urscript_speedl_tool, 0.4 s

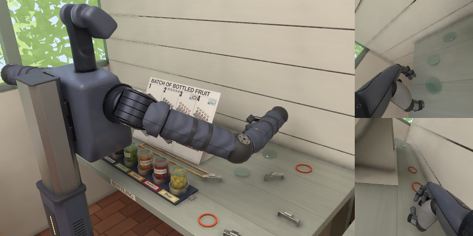R 264 676 1229, -23 97 4, -27 -10 96, 6, tips 17 32 106, 18 62 107, 6 43 74, -9 41 66, -22 39 59. L -410 608 1596, 0 100 0, -36 0 -93, 67, tips 15 -6 124, 24 -87 125, 7 -87 125, -10 -40 66, -21 -39 60. Base. Camera 700, -2 40 92, 100 6 0

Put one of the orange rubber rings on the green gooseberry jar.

speedl(in_tool([0.005, 0.146, 0.044, -0.02, 0.02, 0.07]), a=5) # right
rq_move(240) # right
set_thumb([0.000, 0.000, 0.000]) # right
set_index([0.000, 0.000, 0.000]) # right
set_middle([0.000, 0.000, 0.000]) # right
set_ring([0.000, 0.000, 0.000]) # right
set_little([0.000, 0.000, 0.000]) # right
speedl(in_tool([0.000, 0.000, 0.000, 0.00, 0.00, 0.00]), a=5) # left
rq_move(78) # left
set_thumb([0.000, 0.000, 0.000]) # left
set_index([0.000, 0.000, 0.000]) # left
set_middle([0.000, 0.000, 0.000]) # left
set_ring([0.000, 0.000, 0.000]) # left
set_little([0.000, 0.000, 0.000]) # left
set_base([0.000, 0.000, 0.000])
